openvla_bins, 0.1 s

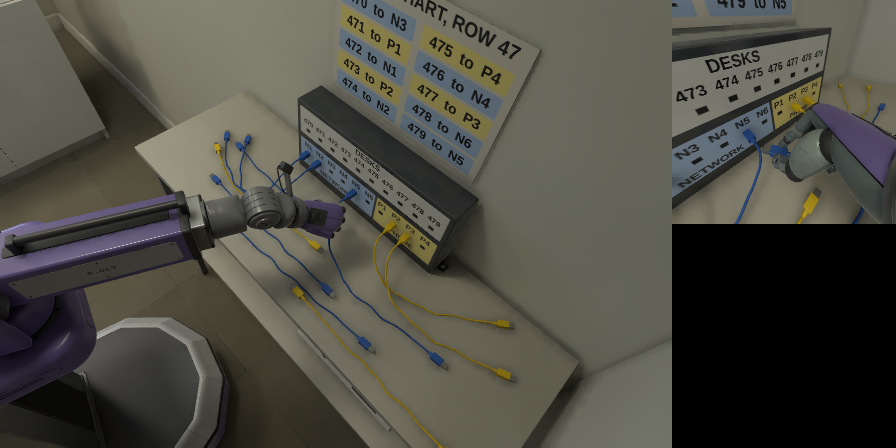R -7 -32 963, 13 -8 99, 96 25 -10, 0, tips 15 37 122, 16 62 122, 7 32 70, -8 29 64, -17 31 56. Base. Camera 873, 5 -56 -82

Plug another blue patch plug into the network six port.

133 128 128 127 140 144 0 128 128 128 128 128 128 128 128 128 128 128 128 128 128 128 128 128 128
